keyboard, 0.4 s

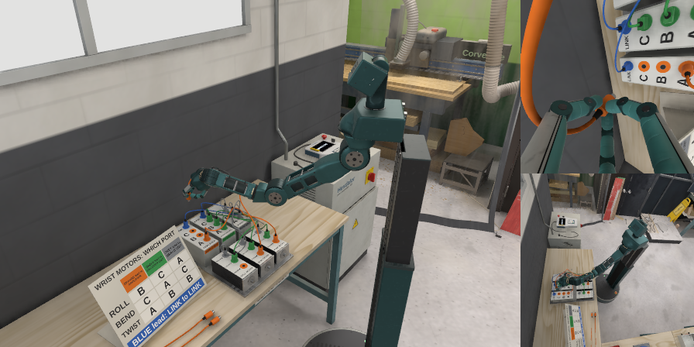R -335 939 1532, -53 80 29, 8 39 -92, 11, tips 0 -17 153, 6 3 147, -16 9 152. Base. Camera 1252, -1 48 88, 100 2 0

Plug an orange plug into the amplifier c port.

> a1 f8 s1 x11
